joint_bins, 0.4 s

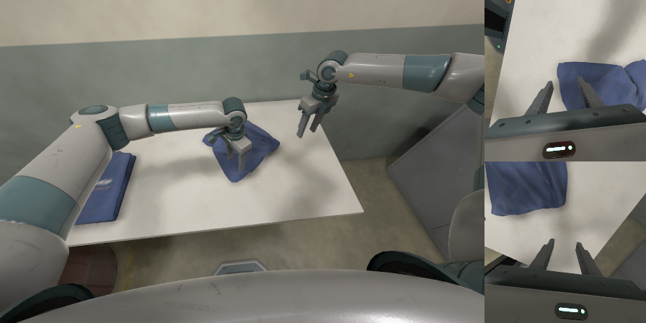R joints 92 49 -104 99 -91 77 -152, 620 -311 1029, 0 0 -100, 38 -92 0, 56. L joints 73 14 -92 95 73 -85 27, 557 -20 940, 0 0 -100, 82 57 0, 63. Torso joints 846. Base. Head -5 55. Camera 129 -8 1560, 57 -5 -82, -9 -100 0

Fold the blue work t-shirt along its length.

126 130 128 129 126 126 128 111 124 128 126 129 124 130 130 126 128 128 128 128 128 128
